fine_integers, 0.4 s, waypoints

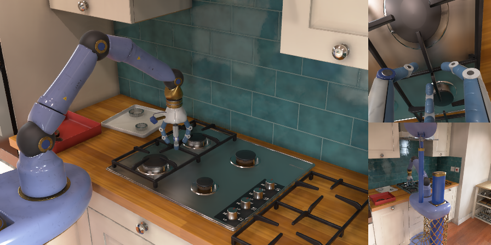R 571 -92 53, 0 0 -100, 72 69 0, 54, tips 0 -35 147, 31 17 146, -31 18 147. Base. Camera -596 -1206 882, 67 61 -42, 66 -75 -3
57115,-9178,5291,12358,28839,-12,5431,0,-3488,14650,3070,1738,14616,-3063,1755,14653,0,0,0

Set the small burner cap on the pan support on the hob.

57127,-9355,8436,12360,28865,-25,5433,0,-3436,14621,3101,1751,14622,-3108,1777,14659,0,6,1
